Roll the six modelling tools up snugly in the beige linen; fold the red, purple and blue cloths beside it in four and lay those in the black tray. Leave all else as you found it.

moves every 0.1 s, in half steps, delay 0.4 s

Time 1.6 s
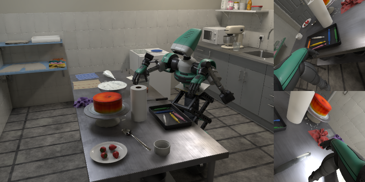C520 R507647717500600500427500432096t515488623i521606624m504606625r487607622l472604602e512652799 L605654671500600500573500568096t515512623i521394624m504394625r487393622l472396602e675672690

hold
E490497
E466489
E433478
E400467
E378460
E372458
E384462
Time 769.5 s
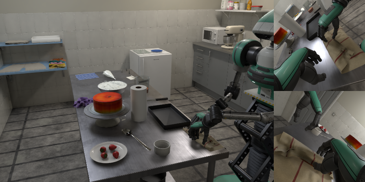C520 R590678567465592485416461462029t515525625i521568625m504569625r487569622l472572609e671650658 L583670530499600500543500410040t515481625i521426626m504426625r487425622l472423609e673619504

R508500501495500515500t500502500m500499500r500497500l500497500
R508502501495500515500t500498500i500499500m500498500r500502500l500502500
R508502501493500513500t500498500
R508504503493500513500
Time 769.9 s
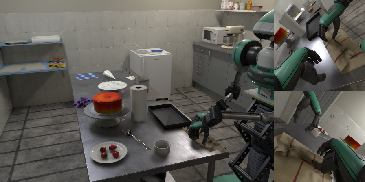C520 R591678567459589482418455464023t515530624i521567625m504568625r487565622l472567609e673650659 L583670530499600500543500410040t515481625i521426626m504426625r487425622l472423609e673619504

R508504503493500514500
R508504503493500514500e514498507
R508504503495500513500e505498510
R508504503495500513500e502498511
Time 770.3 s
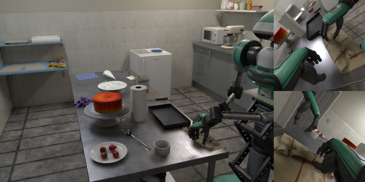C520 R592678567451584478423446466024t515528624i521566625m504566625r487567622l472569609e678650660 L583670530499600500543500410040t515481625i521426626m504426625r487425622l472423609e673619504

R506504502493500513500e501500509
R504502501
R502502501
hold
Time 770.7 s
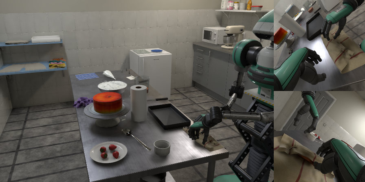C520 R593679568443578475429437468024t515527624i521566625m504566625r487567622l472569609e681650662 L583670530499600500543500410040t515481625i521426626m504426625r487425622l472423609e673619504

hold
R498500499503500499500
R498500499504500495500
hold
hold
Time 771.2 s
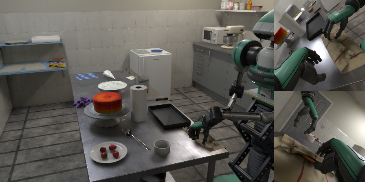C520 R594679568440576473431434469024t515527624i521566625m504566625r487567622l472569609e681650662 L583670530499600500543500410040t515481625i521426626m504426625r487425622l472423609e673619504

hold
R504502501499500502500t500505500i500496500m500495500r500495500l500495500
R506504502498500506500
R508502503495500509500i500496500
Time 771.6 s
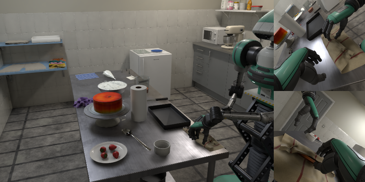C520 R593679568442577474430437468024t515527624i521566625m504566625r487567622l472569609e680650662 L583670530499600500543500410040t515481625i521426626m504426625r487425622l472423609e673619504

R508500503494500511500t500504499m500499500r500495500l501495500
R508502503493500513500t500504499m500499500r500495500l501495500
R506504502493500513500i500499500
R506506502495500513500l500498500
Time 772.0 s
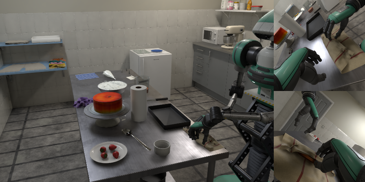C520 R594679568439575473432434469015t515532624i521563625m504562625r487562622l472564609e682650663 L583670530499600500543500410040t515481625i521426626m504426625r487425622l472423609e673619504

R506504502495500513500t500501500i500499500r500499500
Rm500499500r500499500l500499500
R502500501497500503500
Rr500499500l500499500
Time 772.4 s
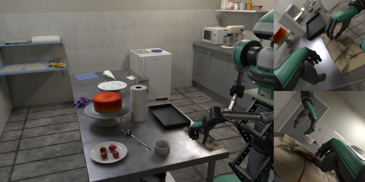C520 R595680568433568470438426472011t515535623i521561625m504561625r487557622l473559609e682650664 L583670530499600500543500410040t515481625i521426626m504426625r487425622l472423609e673619504

Rt500499500l500499500
Rr500499500
R500498500503500499500t500501500i500499500m500499500
R502500501505500491500
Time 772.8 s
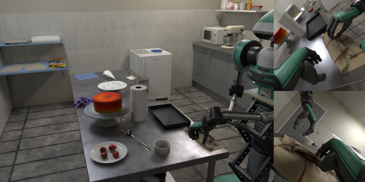C520 R596680568430564469441424474010t515536623i521561625m504560625r487556622l473558609e681649664 L583670530499600500543500410040t515481625i521426626m504426625r487425622l472423609e673619504

R504500501508500484500t500502500
R504500501510500478500t500502500i500498500r500499500l500499500
R503500499511500474500m500499500e505500493
R502500501511500474500
R502500501511500474500t500501500m500498500r500499500l500499500
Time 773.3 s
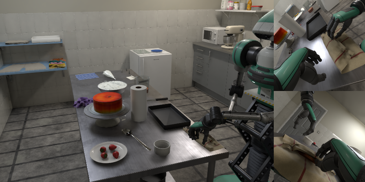C520 R596681568433568470438427472008t515536623i521560625m504560625r487556622l473558609e683650664 L583670530499600500543500410040t515481625i521426626m504426625r487425622l472423609e673619504

R502502501512500472500
R503502499514500473500t500499500r500499500l500499500
R503500499514498473500r500499500l500499500
R500500500511500474500
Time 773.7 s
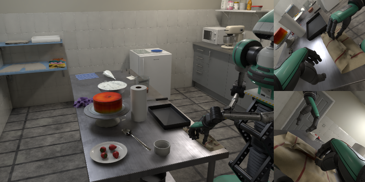C520 R597681569446581476426441467005t516538623i521558625m504559625r487555622l472557609e683650663 L583670530499600500543500410040t515481625i521426626m504426625r487425622l472423609e673619504

R498500499510500478500t499497501i500501500m500501500r500506500l500506500
R500500500499500502500r500506500l500506500
Rm500502500
Rt500499500m500501500
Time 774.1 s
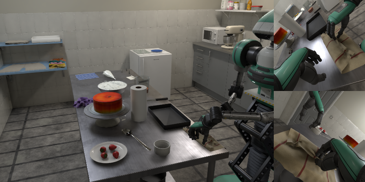C520 R598682569463591484417460462005t516537624i521558625m504557625r487554622l472555609e677650661 L583670530499600500543500410040t515481625i521426626m504426625r487425622l472423609e673619504

R500498500500500500500
R500500500
hold
Rt500499500i500501500m500501500r500502500l500502500
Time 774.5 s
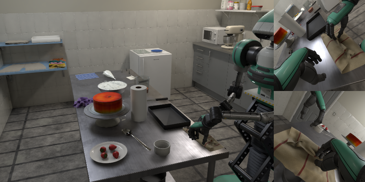C520 R598682569464592484416461462009t515535624i521559625m504559625r487559622l472561609e678650661 L583670530499600500543500410040t515481625i521426626m504426625r487425622l472423609e673619504

R500498500503500492500t500498500i500502500m500502500r500503500l500503500
R500498500507500481500t500498500
R500498500510500476500
R502498501511500474500m500501500e462498487
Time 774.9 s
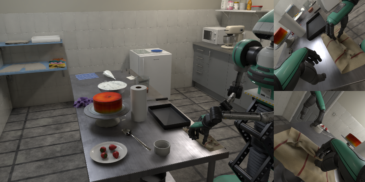C520 R598682569464592485416461462009t515535624i521559625m504559625r487559622l472561609e678650661 L583670530499600500543500410040t515481625i521426626m504426625r487425622l472423609e673619504

R504498501511500474500e451494494
R506500502510500476500
R506502502510500478500
R508502503509500480500e478498484
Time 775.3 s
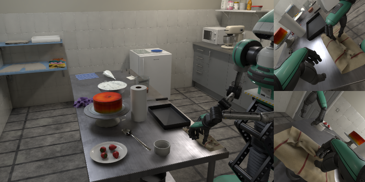C520 R599682569476597489412474460013t515533624i521561625m504561625r487562622l472564609e672650658 L583670530499600500543500410040t515481625i521426626m504426625r487425622l472423609e673619504

R508500503508500484500m500501501e477496492
R509498503506500489500e479496499
R509498503503500492500
R511498504
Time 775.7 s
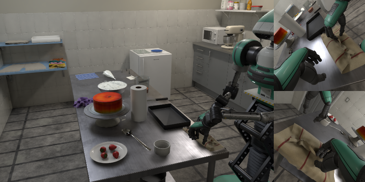C520 R601682570494600497409494459013t515533624i521561625m504561625r487562622l472564609e666649656 L583670530499600500543500410040t515481625i521426626m504426625r487425622l472423609e673619504

R508498503m500499499
hold
hold
R500500500
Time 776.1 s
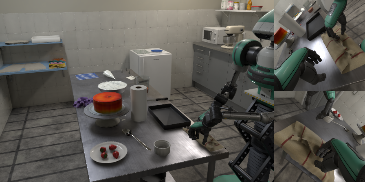C520 R603682571500600500409500459014t515533624i521561625m504562626r487562622l472564609e664649656 L583670530499600500543500410040t515481625i521426626m504426625r487425622l472423609e673619504

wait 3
Rt500499500i500501500m500501500
R502498501t500493500i500507500m500507500r500506500l500506500
R504496501t500490500i500510500m500510500r500509500l500510500
R505494504r500508500
R507492505501500503500
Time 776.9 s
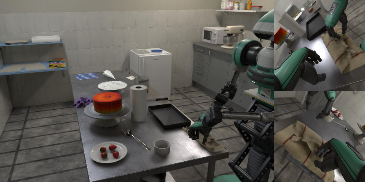C520 R603682571500600500409500459014t515532624i521561625m504561625r487562622l472564609e664649656 L583670530499600500543500410040t515481625i521426626m504426625r487425622l472423609e673619504

R506486506498498506500
R508482507497498509500
R505478510496498511500
R504478512495496515500
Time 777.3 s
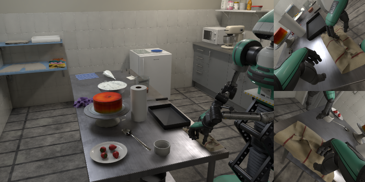C520 R604681571500600500409500459033t515523624i521571625m504571625r487571622l472574609e665649657 L583670530499600500543500410040t515481625i521426626m504426625r487425622l472423609e673619504

R500480519492496518500
R498480525488498521500
R495482532488498523500
R495484532490498524500
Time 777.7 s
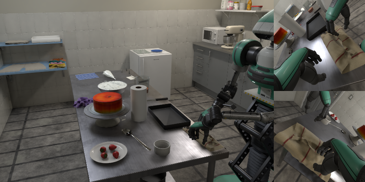C520 R605676573491600497410491457033t515523624i521571625m504571625r487571622l472574609e667649661 L583670530499600500543500410040t515481625i521426626m504426625r487425622l472423609e673619504

R495488526491498520500
R499492516493498514500
R499496510
hold
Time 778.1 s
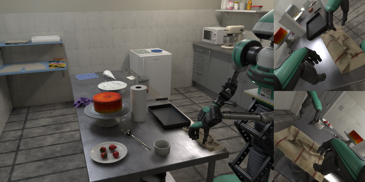C520 R604673579475596489414473457033t515522624i521571625m504571625r487571622l472574609e671647672 L583670530499600500543500410040t515481625i521426626m504426625r487425622l472423609e673619504

hold
hold
B496500500
B483501500
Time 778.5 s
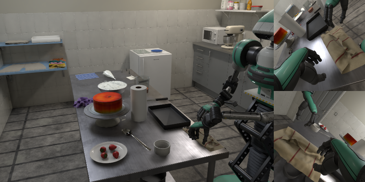C520 R603671581469594485416466457033t515522624i521571625m504571625r487571622l472574609e673645677 L583670530499600500543500410040t515481625i521426626m504426625r487425622l472423609e673619504

B468501500
B460502500
B462502500
R504496501499500502500 B472502499
hold
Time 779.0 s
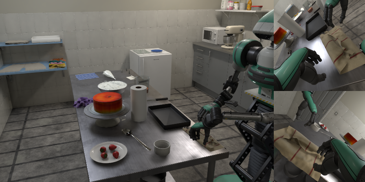C520 R608672583470594486416467457033t515523624i521571625m504571625r487571622l472574609e679645678 L588671532500600500543500410040t515481625i521426626m504426625r487425622l472423609e679619506

R485508495
hold
hold
hold
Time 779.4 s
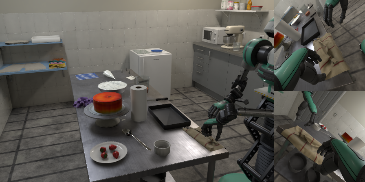C520 R622670587468594485416465458033t515522624i521571625m504571625r487571622l472574609e691645682 L602669536498600500543501410040t515481625i521426626m504426625r487425622l472423609e691619509

hold
hold
hold
hold
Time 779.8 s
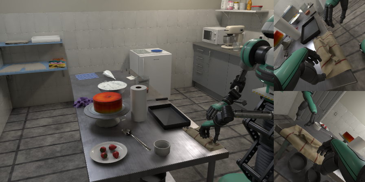C520 R620671586469594485416466458033t515522624i521571625m504571625r487571622l472574609e691645681 L600670535499600500543500410040t515481625i521426626m504426625r487425622l472423609e690619509

hold
R504500501499500502500t500499500i500501500m500501500r500501500l500501500 L508498501501494503500t500498500i500502500m500501500r500502500l500502500
R503502503498500506500 L514498503504488506500m500502500
R501506504495500507500 L520502503507480509500
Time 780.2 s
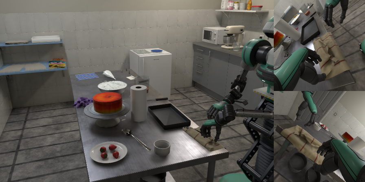C520 R620672586469594485416466458033t515523624i521571625m504571625r487571622l472574609e691645682 L600670535499600500543500410040t515481625i521426626m504426625r487425622l472423609e690619509

R498508506495500509500 L524502504509474510500
R498510506495500509500 L528504504511470512500
R500508506495500509500 L530502506511470512500
R501508504494500511500 L530502506511470512500
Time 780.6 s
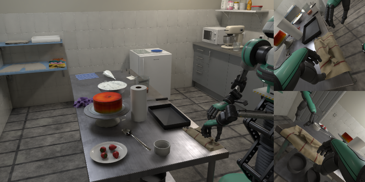C520 R620672587466593484417463458035t514522624i521572625m504572625r487572622l472575609e692645683 L602670536495600503550505413036t515479625i521428626m504428625r487427622l472425609e696622506

R501508504496500511500 L527502507511470512500
R500510506495500509500 L528504505511472512500
R498508506495502509500 L528504505511472512500
R498510506494502511500 L530504506511470510500
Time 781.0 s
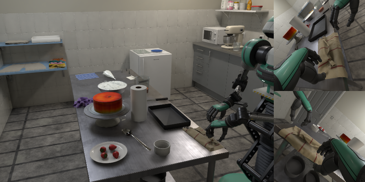C520 R620674588460590480420456460035t514522624i521572625m504572625r487572622l472575609e695644685 L607671537486599508566515427036t515479625i521428626m504428625r487427622l472425609e711627502

R501508504494500511500 L532502507511470510500
R500508506495500509500 L531502509511472512500
R497508508495500509500 L529502508511472512500
R497510508494500511500 L526502509511470512500
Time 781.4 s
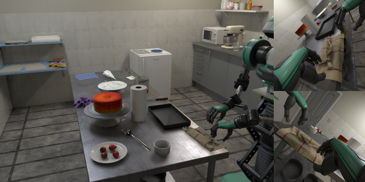C520 R619676589453585477424448462035t514522624i521572625m504572625r487572622l472575609e700644685 L614671539474596512580528447036t515479625i521428626m504428625r487427622l472425609e724630500

R498510506494500511500 L526504509508470513500
R497512503494500511500 L523512508507474517500
R495512502494500513500 L518518508505476521500
R493516502493502514500e520504486 L514526509505478523500
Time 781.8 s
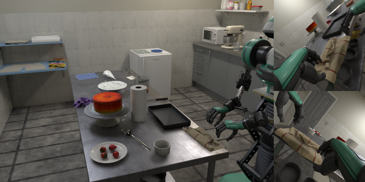C520 R619677590448581474427442464035t514522624i521572625m504572625r487572622l472575609e704644685 L619671540465593513586538464036t515479625i521428626m504428625r487427622l472425609e737634504

R491518501492502516500e513504486 L512530508502480526500
R491520501492500516500e504504489 L510532508499482527500
R492520499493500514500e494504494 L510532508499480527500
R490518499493500514500e479504499 L510532508501480528500
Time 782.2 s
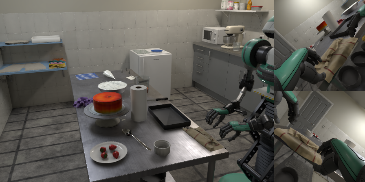C520 R618680590441575471433434467035t514522624i521572625m504572625r487572622l472575609e708644683 L622674542450586510584551482036t515479625i521428626m504428625r487427622l472425609e749641517

R489516500492500516500e470502502 L509532510501480528500
R491516501492500516500 L507532509502480526500
R491516501493500514500 L507532509502480526500
R489518500493500514500 L507532509501480528500
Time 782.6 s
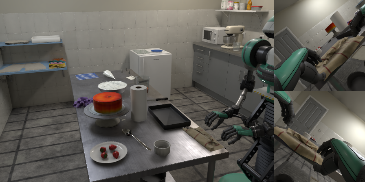C520 R615684590433566467440425471035t514522624i521572625m504572625r487572622l472575609e707645681 L624680543433574502574567493036t515479625i521428626m504428625r487427622l472425609e756646534

R490518499493500514500 L509532510502482526500
R492514499494498513500 L506524508501486522500
R494508500497498509500 L502516507501490515500
R496502501499500504500 L501508504499494508500
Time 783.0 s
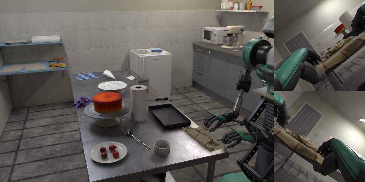C520 R613687590426556464449417475035t514522624i521572625m504572625r487572622l472575609e700646681 L625687544420560492559580504036t515479625i521428626m504428625r487427622l472425609e756647548

R498500499
hold
hold
R489498496t501497500i500503500m500503500r500503500l500503500 L487496495t500502500i500498500m500497500r500497500l500498500
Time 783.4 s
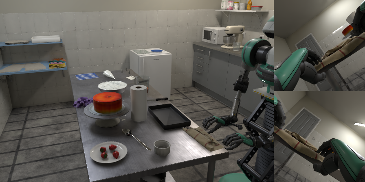C520 R612689590422550462456413477035t514522624i521572625m504572625r487572622l472575609e695646680 L626690546415550485549587508036t515479625i521428626m504428625r487427622l472425609e753648554

R475496491t501494500i500506500m500506500r500507500l500506500 L475492491t500506500i500494500m500494500r500494500l501494500
R468494489 L470490490503500499500
R470496490t500496500 L472492490l500496500
R477496492 L477494492
R487496495 L485496495
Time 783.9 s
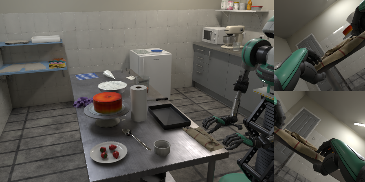C520 R609688589422550462455413478041t515519624i521575625m504575625r487575622l472578609e694647679 L623689545414549485549587508041t515481625i521426626m504425625r487425622l472423609e751649553

R491496497 L489496496
R492496497 L491496497
R494498498
hold
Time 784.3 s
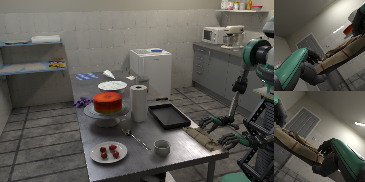C520 R604688588422550462455413478047t515516624i521578625m504578625r487579622l472581609e691647677 L619688543415550486549586509048t515484625i521422626m504422625r487422622l472419609e747650553

hold
hold
R501496498 L498496499
R499492497 L498494499498498499500
